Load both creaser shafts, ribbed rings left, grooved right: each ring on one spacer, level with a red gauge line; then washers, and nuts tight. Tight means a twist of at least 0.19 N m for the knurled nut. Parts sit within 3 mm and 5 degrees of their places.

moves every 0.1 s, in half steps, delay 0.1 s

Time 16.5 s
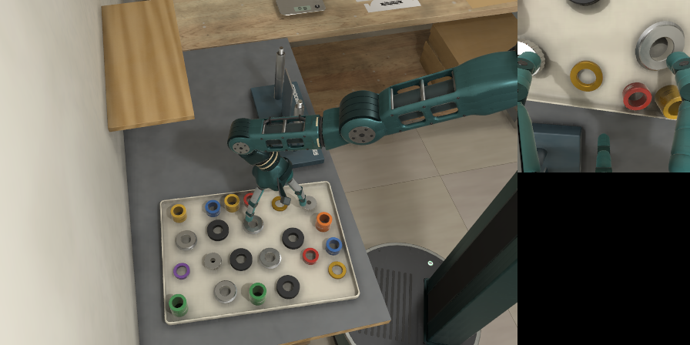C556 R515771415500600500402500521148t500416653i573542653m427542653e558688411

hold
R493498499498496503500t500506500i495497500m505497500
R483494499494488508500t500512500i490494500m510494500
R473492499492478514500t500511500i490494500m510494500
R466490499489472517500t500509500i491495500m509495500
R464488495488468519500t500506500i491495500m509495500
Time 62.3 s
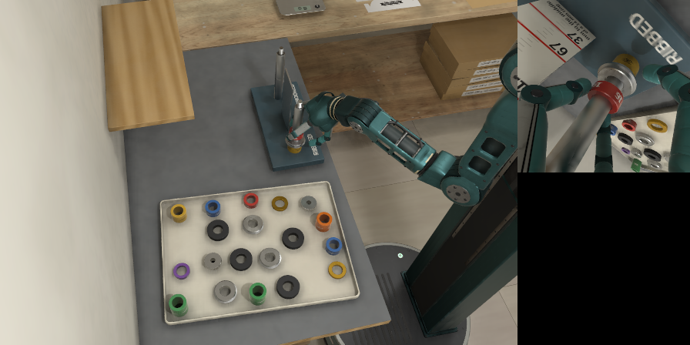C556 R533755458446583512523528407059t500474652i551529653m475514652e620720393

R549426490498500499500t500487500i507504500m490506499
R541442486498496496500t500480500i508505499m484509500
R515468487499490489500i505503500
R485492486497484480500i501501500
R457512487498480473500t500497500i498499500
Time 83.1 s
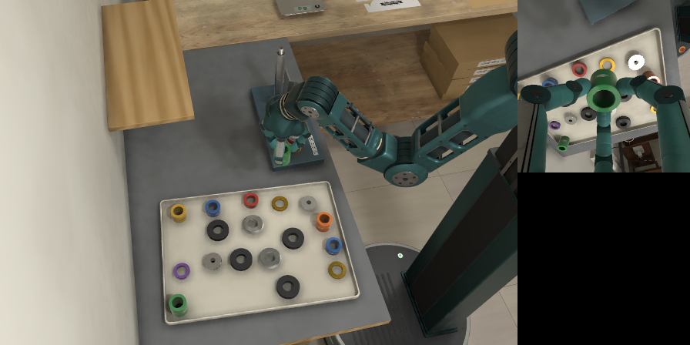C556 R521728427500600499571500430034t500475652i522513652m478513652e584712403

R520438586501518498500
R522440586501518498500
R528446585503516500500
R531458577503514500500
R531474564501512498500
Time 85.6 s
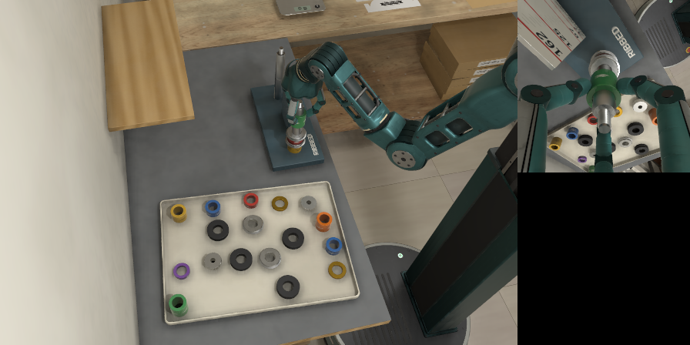C556 R532742458500600500555500416034t500475652i522513652m478513652e592714411

R500542500i491493496m510492495
R500522500i491493496m510492495
Ri491492496m509492495
Rt500507498i491492496m509492496
Ri491492496m509492496
Rt500506498i493494497m507494497
R500500500t500502499i498498499m502498499
R500494500t500499500i501500500m499500500
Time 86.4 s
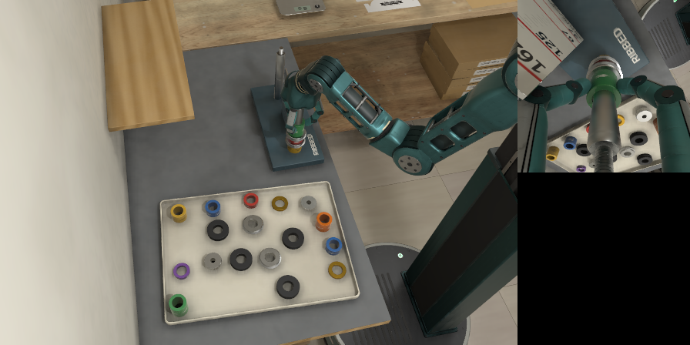C556 R532747458500600500555501416034t500474652i522513652m478513652e594715410

R498472503t500499500i501501500
R496446505t500498500i501501500m499501500
R496420505t500498500i502501500m498501500
R499406502t500494500i505503500m495503500
R500412497t500489500i510506500m490506500
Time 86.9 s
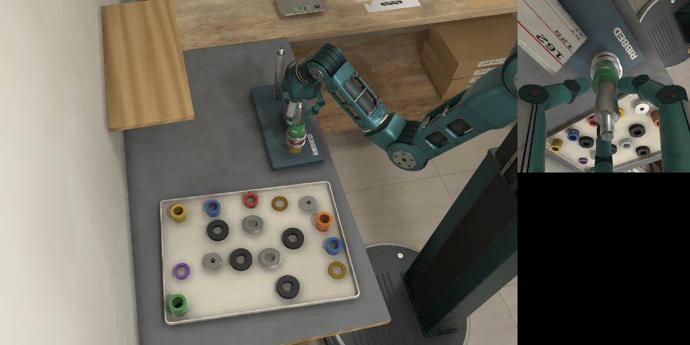C556 R532734459499600501555501416040t500471652i525514652m476514652e588712414

R502434491t500489500i510506500m490506500
R495470474498496499500
R490506451498494499500
R484538432498490499500
R482556423500488500500t500499500
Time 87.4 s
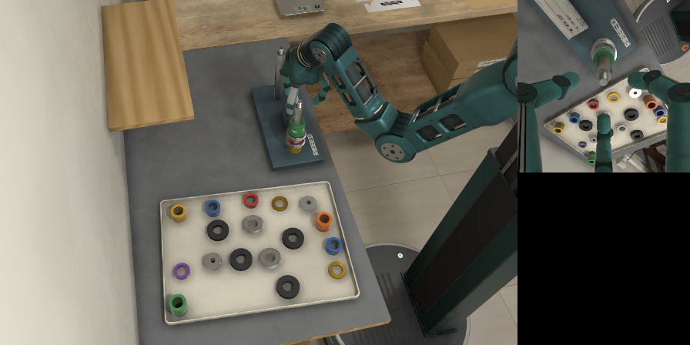C556 R531725451500600500557500418064t500460652i535520652m465520652e585711411

R480562418500488500500
R477562419500488500500
R473564421500486500500
R469564423500486500500
R463562423499486502500
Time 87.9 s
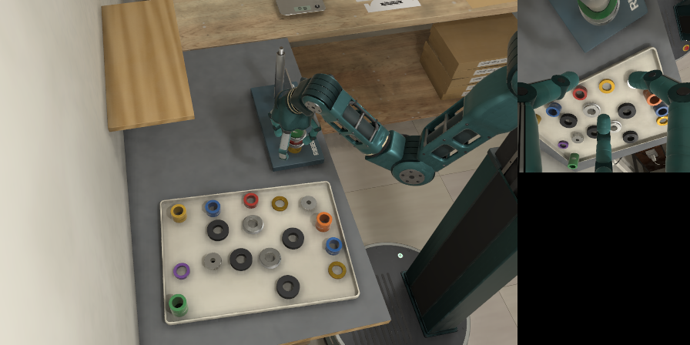C556 R524742430501600501567500426065t500459652i536521652m465520652e592716401

R459560423499484502500
R455558425499484502500
R451554426500486500500
R447548428500486500500
R445542430499486502500
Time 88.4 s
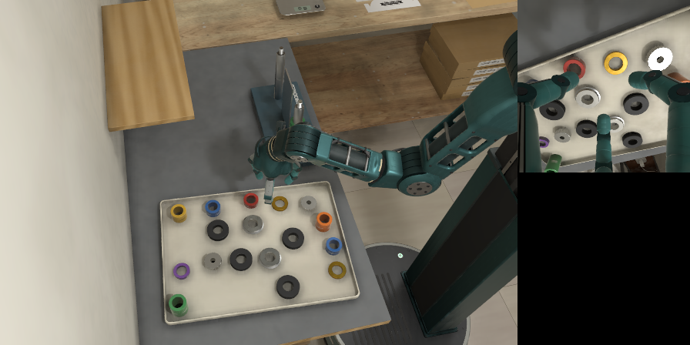C556 R512758409501600501576500435065t500459652i536521652m465520652e588715395

R453532443499488502500
R466520459499492502500
R482508478
hold
hold
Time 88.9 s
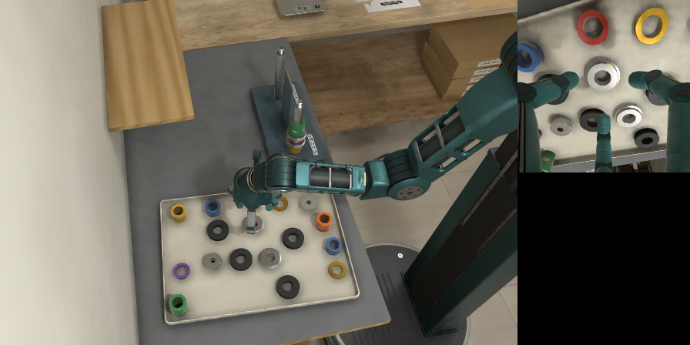C556 R503764398501600500581500441065t500459652i536521652m465520652e583712392

R500500503
R499504502
R500518500
R500532500
R500542500
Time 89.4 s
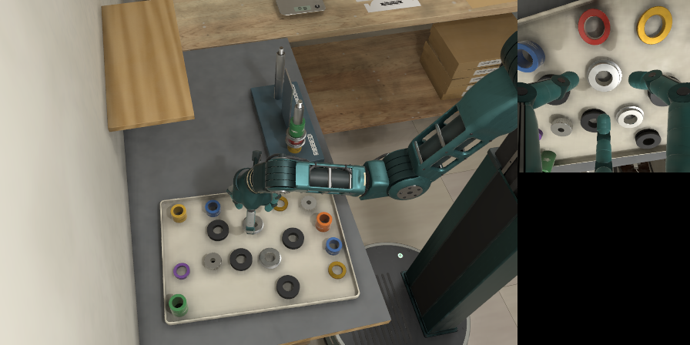C556 R503766398500600500581500441065t500459652i536521652m465520652e583712392

R500542500
R500540500
R500534500
R500520500
hold
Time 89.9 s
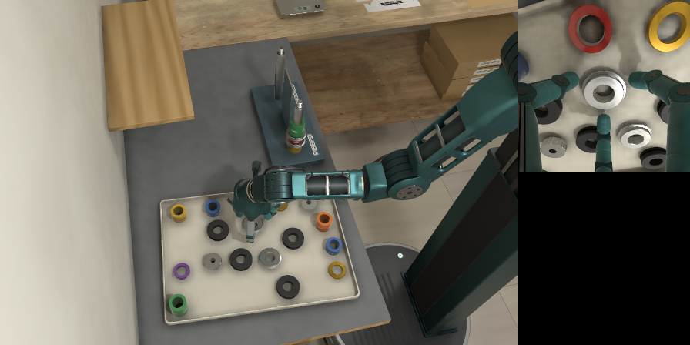C556 R503777398501600500581500441065t500459652i536521652m465520652e582712392

hold
hold
Rt500505500i496498500m504498500
Rt500511500i491495500m509495500
Rt500512500i490494500m510494500
Rt500502500i497498500m503498500
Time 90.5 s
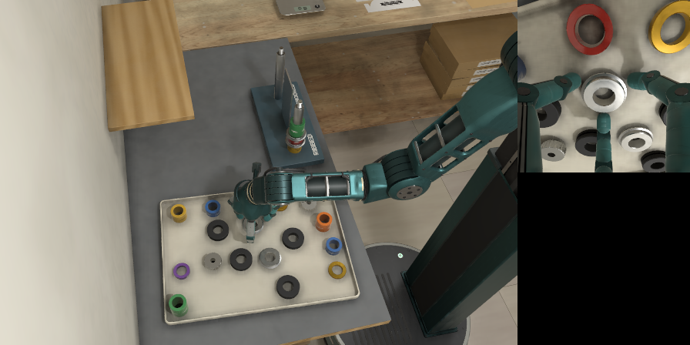C556 R503777398500600500581500441053t500466652i531518652m470518652e583712392

Rt500504498i494497498m506496498
Rt500507497i490494496m511494496
R500494500t500508497
R500484500
R500468500
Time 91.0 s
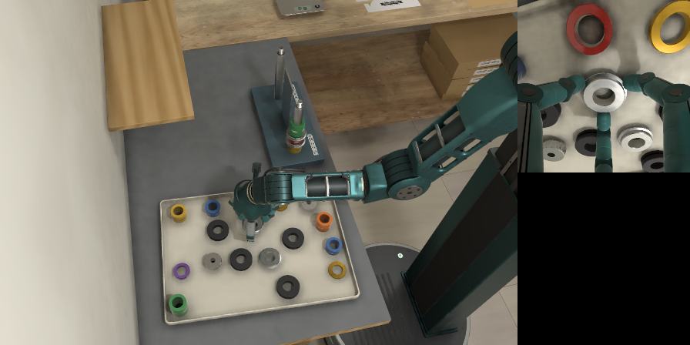C556 R503776398500600500581500441051t500467652i529517652m471517652e583712392

R500450500
R500446500
R500454500
R500468500
hold
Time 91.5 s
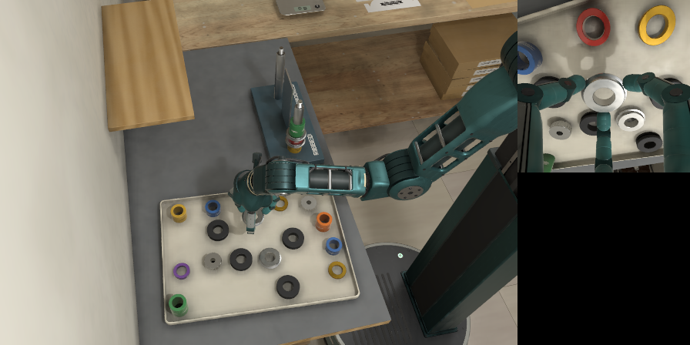C556 R503765398500600500581500441050t500467652i529517652m471517652e583712392

R500496500
hold
hold
R517488521500504500500
R535476543500508500500
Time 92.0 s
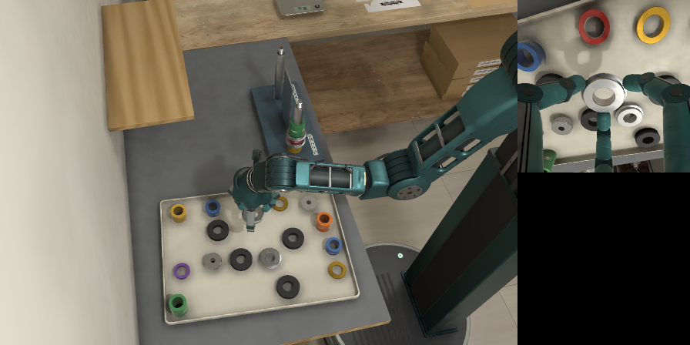C556 R504763400500600500580500440050t500467652i529517652m471517652e584713393

R553462562500510500500
R562452573500514500500
R564442577500516500500
R561436575500516500500
R552434573501516498500
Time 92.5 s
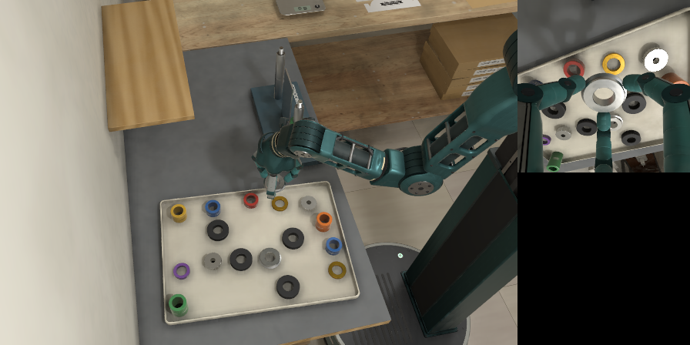C556 R520750418499600500572501431050t500467652i529517652m471517652e594716398

R544430577500516497500
R533426579500514497500
R523422581501514498500
R516420583501514498500
R514422584500514500500
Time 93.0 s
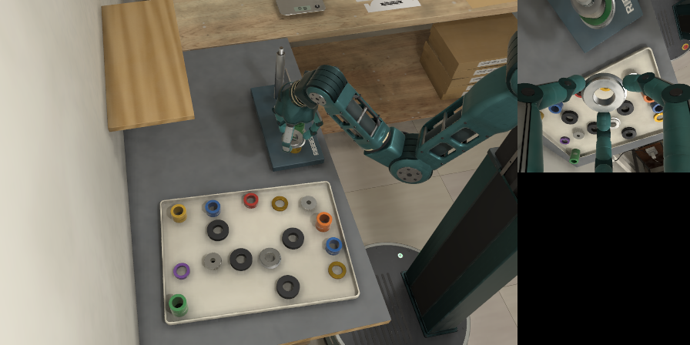C556 R528730439500600500562500422050t500467652i529517652m471517652e587713407

R515432582500512500500
R518446577501510498500
R516482561501508498500
R512516540501506498500
R508540519
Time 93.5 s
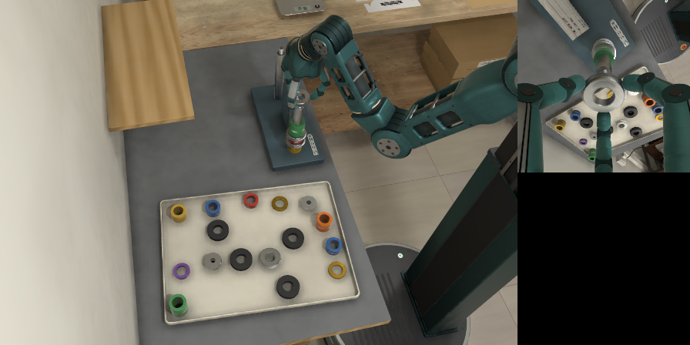C556 R532721457500600500555500416050t500467652i529517652m471517652e582709417

R503544502t500507498m510493496
R501530496502500501500
R500510497i491494497m510493496
Ri491494497m509493496
Ri491494497m509493496
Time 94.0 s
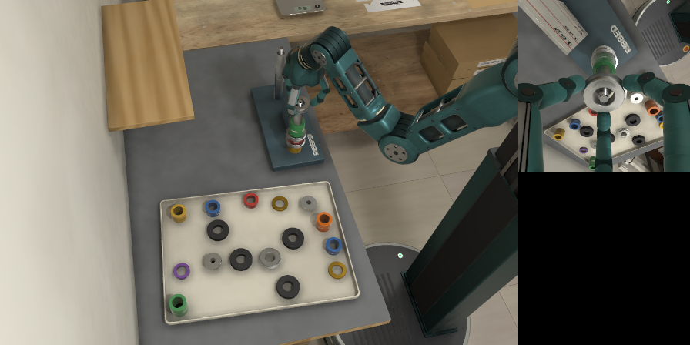C556 R532728458500600500555500416050t500467652i529517652m471517652e586711415

Ri491494497m509493497
R502500501i491494497m509493497
R502502501i491494497m509493497
R500506500i491494497m509493497
R500512500i491494497m509493497
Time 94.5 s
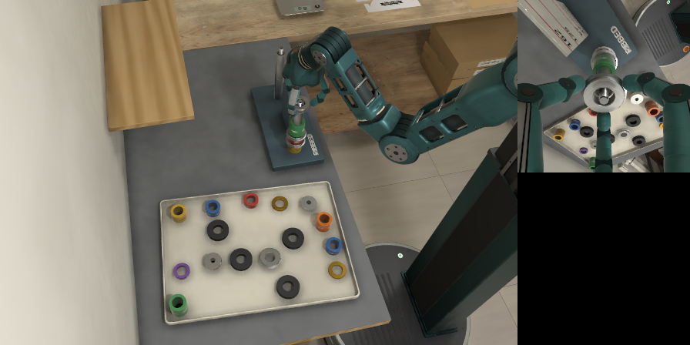C556 R533729458500600500555500416050t500467652i529517652m471517652e586711415

R500520500i491494497m509493497
R500530500i491494497m509493497
R500540500i491494497m509493497
R500548500i491494497m509493497
R500544500i491494497m509493497
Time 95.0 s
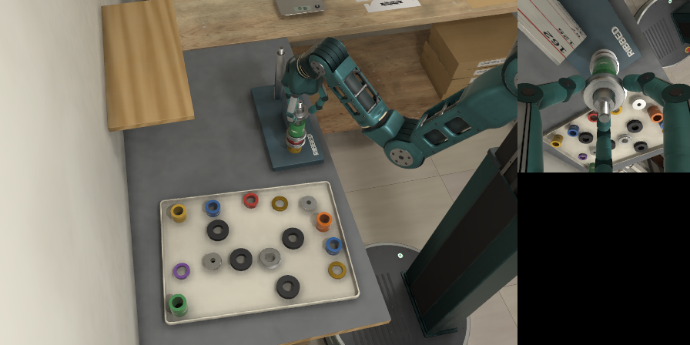C556 R533738458500600500555500416050t500467652i529517652m471517652e590713412

R500534500i491494497m509492497
R500518500i491494497m509492497
Ri491494497m509492497
Ri491494497m509492497
Ri491494497m509492497
R500500500t500505499i493495498m507494498
R500498500t500502499i498498499m502498499
R500492500t500499500i501500500m499500500
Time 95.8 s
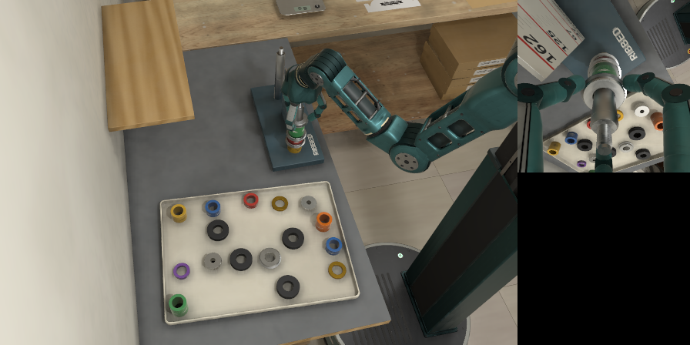C556 R533742458500600500555500416051t500466652i529517652m471517652e592714411

R499468502t500499500i501501500m499501500
R498440503t500498500i502501500m499501500
R499420502t500496500i504502500m496502500
R500416497t500494500i505503500m495503500
R499442484498496499500
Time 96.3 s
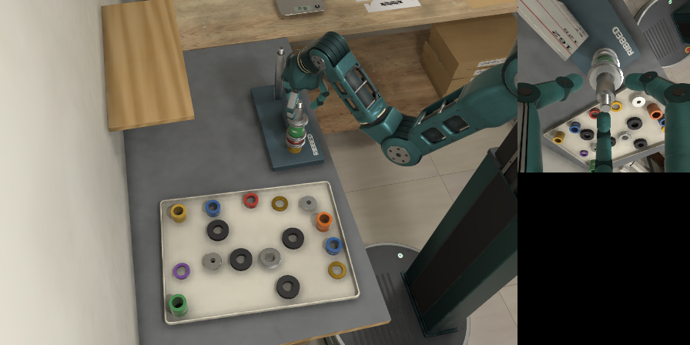C556 R532727458499600501555501416060t500462652i533519652m467519652e586711415

R497480468498490499500t500497500
R497522442501482498500
R497550422501476498500
R500564409500472500500
R502566406500470500500m499500500
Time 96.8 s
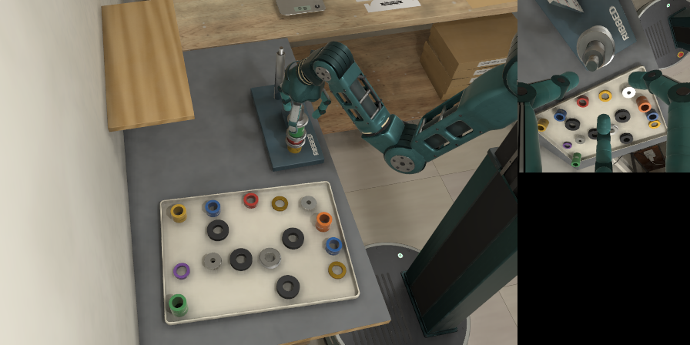C556 R532733442500600501568501427065t500459652i535520652m465520652e591715407

R508562405500468500500
R513560404500466500500
R519558403498464499500
R525554403497464500500
R532550403499462502500
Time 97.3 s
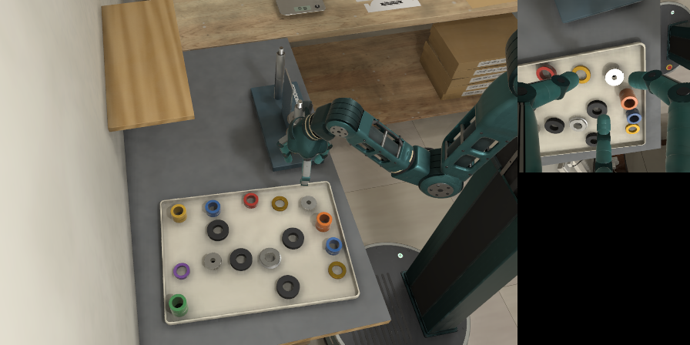C556 R536749416501600502588500452066t500459652i535520652m464521652e609719396

R538548405499460502500
R541546411497460500500
R543542415497462500500
R548538418497462500500
R548534426498462499500
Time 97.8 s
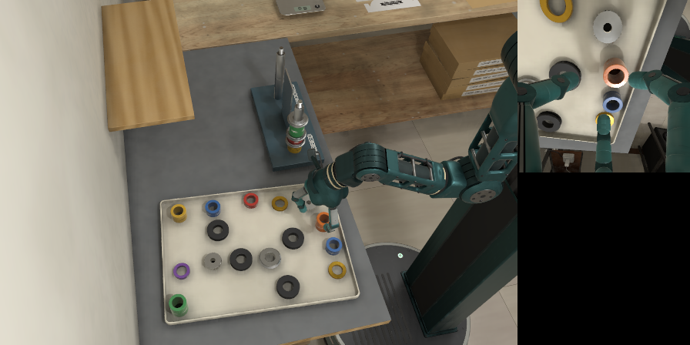C556 R547760392500600501599500487066t500459652i535520652m464521652e628719395

R541526441498468499500
R532518459497476500500
R517510478
R505504494498496499500
hold
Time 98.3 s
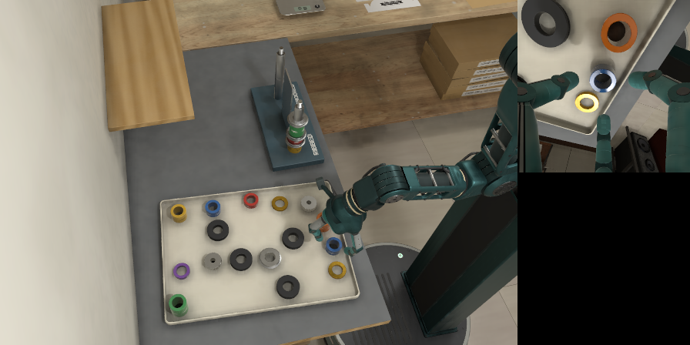C556 R554765382500600501600500505066t500459652i535520652m464521652e635718398

hold
R500522500t500502500i498499500m502499500
R501546498t500507500i493496500m507496500
R501554498t500511500i490494500m510494500
R500546500t500501500i498499500m503499500
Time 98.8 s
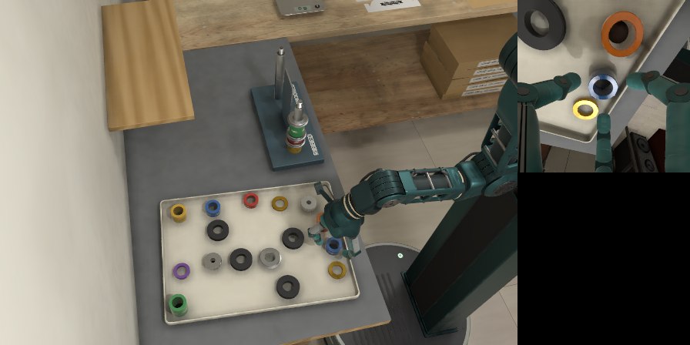C556 R554772382500600500600499505053t500465652i530517652m470518652e635718398

R500528500t500505499i493496498m507496498
R500510500t500503500i497498500m503499500
Rt500502500i497499500
Rt500504499i495497499m505497499
Rt500503501i498499501m502499501
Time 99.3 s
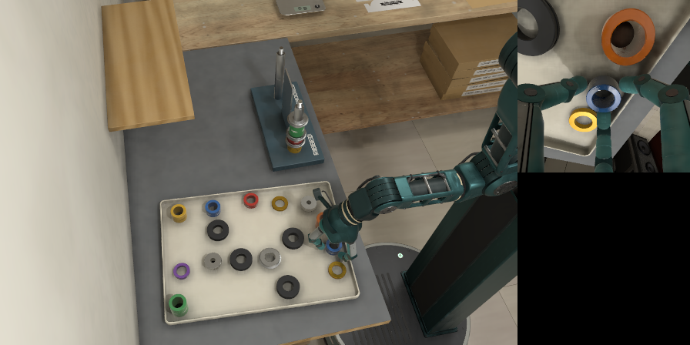C556 R554776382500600500600500505042t500469652i525514652m475515652e635718398

Rt500508501i494496501m506496501
Rt500498500i501500500m500500501
Rt500501499i496498498m504498498
Rt500504497i493496496m508495495
Rt500506497i492495496m509495495
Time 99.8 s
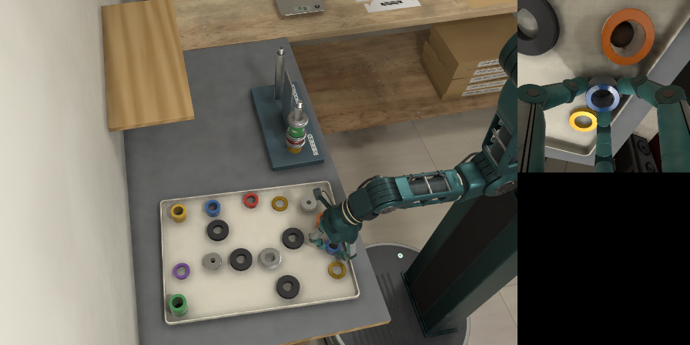C556 R554776382500600500600500505036t500472652i522513651m478513652e635718398

R500498500t500508497i490494496m509495496
R500488500t500507498
R500476500
R498460499m509495497
R498448499
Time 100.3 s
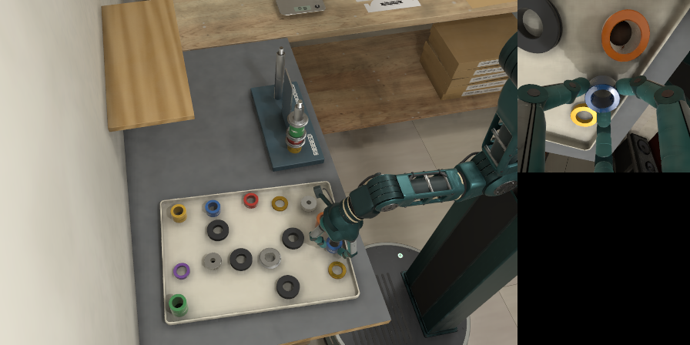C556 R554771382500600500600500505034t500473651i521512651m479512651e635718398

R498450499
R500460500
R500478500
hold
hold
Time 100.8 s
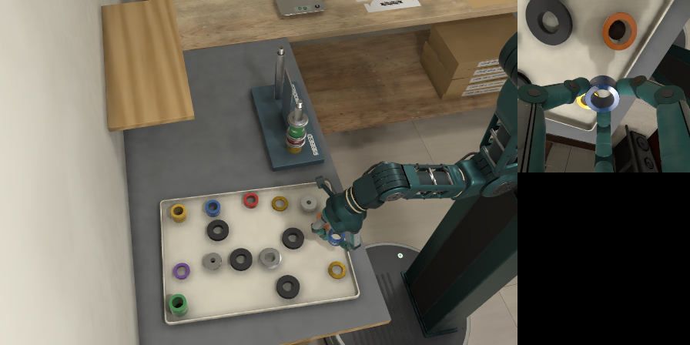C556 R554763382500600500600500505034t500473651i521512651m479512651e634719398

hold
R482486517500510500500
R463470535500522500500
R446456554502530501500
R440448568503536500500
R442442579503540500500
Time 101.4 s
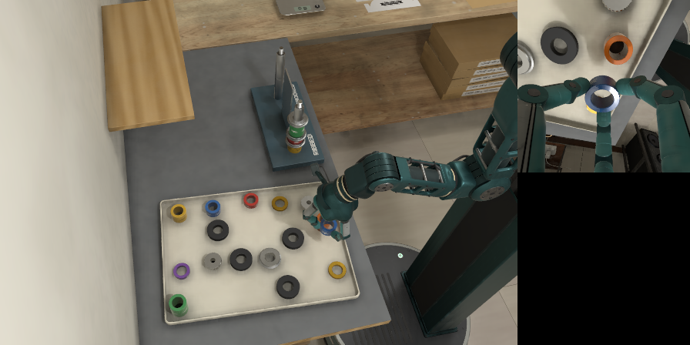C556 R545756391500600501599500489034t500473651i521512651m479512651e622720395

R448440584500540500500
R455438587502538501500
R461440589503538500500
R469442592501538498500
R475440594501536498500
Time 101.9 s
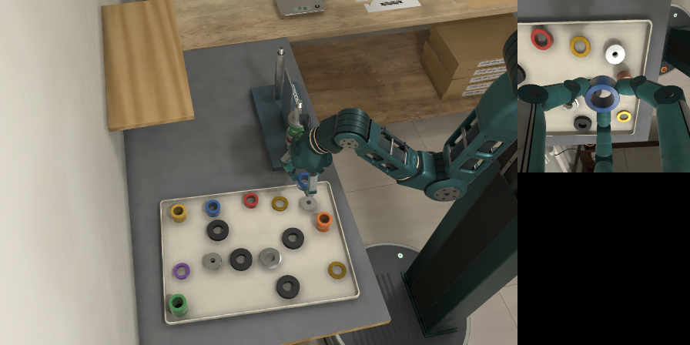C556 R533740414500600501589500454034t500473651i521512651m479512651e601718397

R481438597502536501500
R488438597502536501500
R497438599501536498500
R505442598501534498500
R512450593502534501500
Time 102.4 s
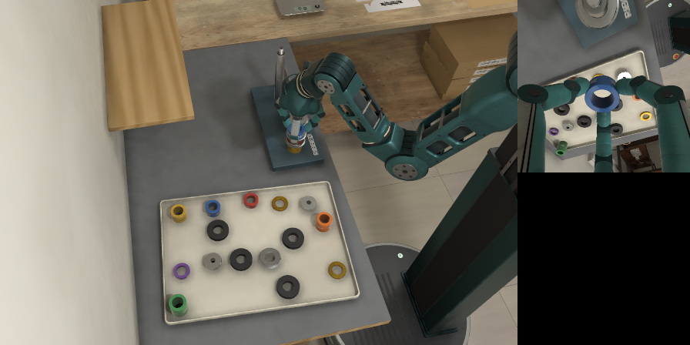C556 R530723440501600500568500427034t500473651i521512651m479512651e583711410

R515466582502530501500
R513494565500524500500
R510522546500516500500
R506542522500508500500
R503548502
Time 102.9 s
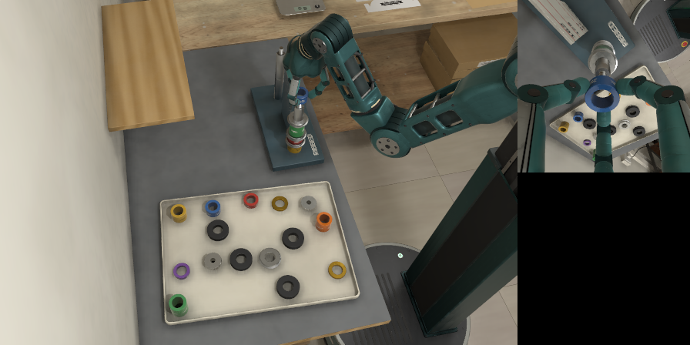C556 R533721458500600500551500414034t500473651i521512651m479512651e583709417

R501530496
R500510497502500501500
hold
hold
R500502500
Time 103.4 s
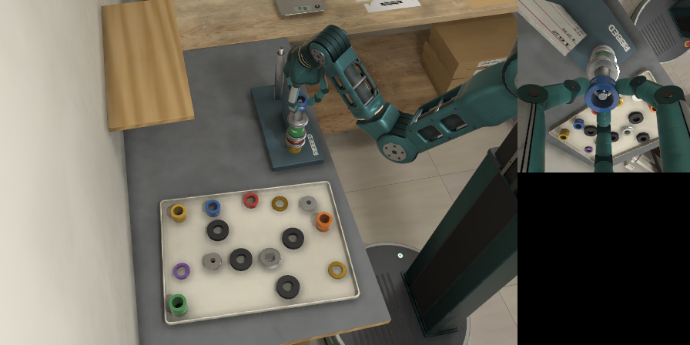C556 R533727458500600500550500413034t500473651i521512651m479512651e585710415

R500506500
R501510498
R501514498
R500526500
R500536500
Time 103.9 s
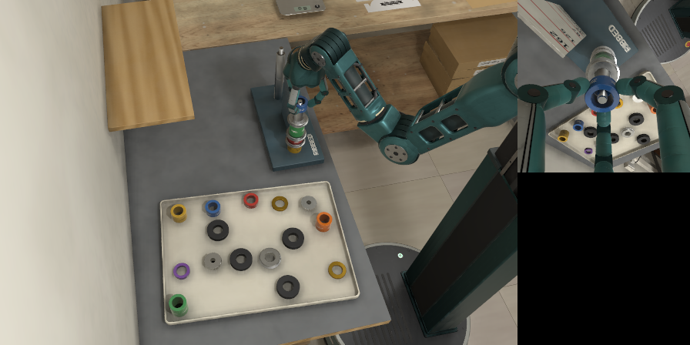C556 R533729457500600500550500413034t500473651i521512651m479512651e587712414

R502542501
R499540502
R499526502
hold
hold
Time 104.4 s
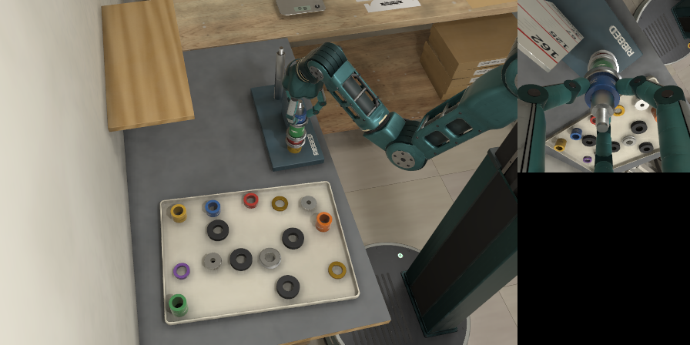C556 R533738458500600500550500413034t500473651i521512651m479512652e590713412

R500498500t500505499i493496498m506496498
R500492500t500502499i498499499m502499499
R499470502t500499500i501500500m499500500
R498446503t500499500
R499432502t500498500i501501500m499501500
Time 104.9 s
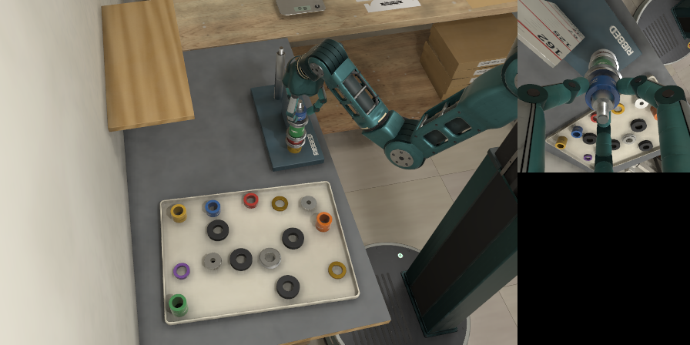C556 R533732458500600500550500413037t500472652i523513652m477513652e588712414

R501432496t500497500i502501500m498501500
R495460474498498499500t500494500i506503500m494504500
R488496450t500489500i511506500m489507500
R485528428498496499500t500491501i510506501
R483544411497494500500
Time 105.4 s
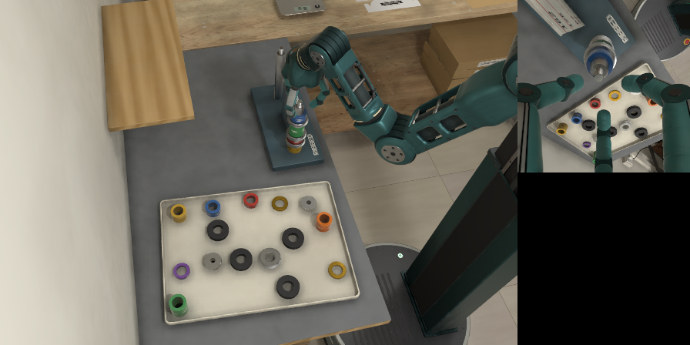C556 R531726449500600500552500414058t500461652i532518652m468519652e584711411

R483552404497494500500m497502500
R485554402498492499500t500499500i502501500
R485554405498492499500
R487554406498492499500
R484554407500492500500
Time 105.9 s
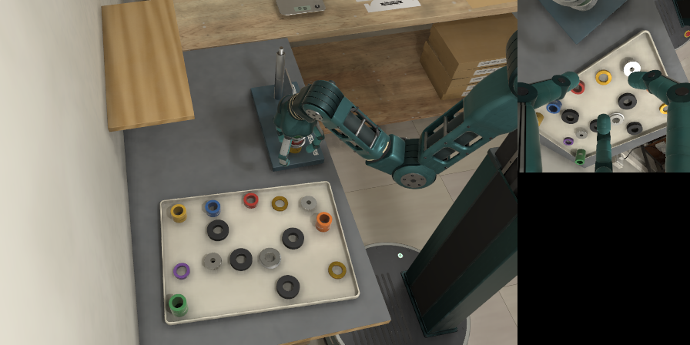C556 R526740423501600499557498418065t500459652i535520652m465520652e592716399

R484554407500492500500
R481552407499490502500
R477552406499490502500
R474550406500490500500
R472548405502490501500
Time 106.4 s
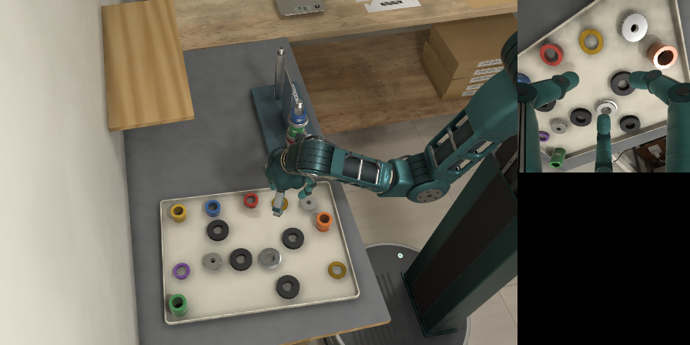C556 R521754397501600500564499423065t500459652i536521652m465520652e594716391

R471546404500490503500
R471540407500490503500
R476530423499490502500
R482520445
R489510471
